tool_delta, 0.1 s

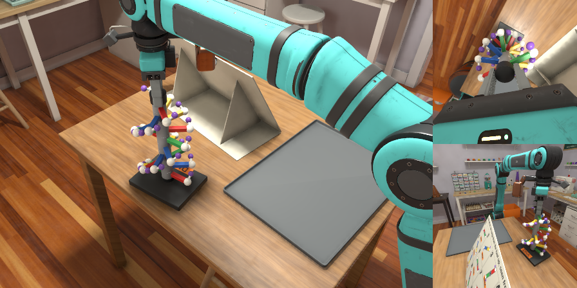R -131 487 714, 0 100 0, -9 0 100, 38. Camera 1524, 0 66 75, 100 0 0

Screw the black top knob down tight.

R501501501500500553497
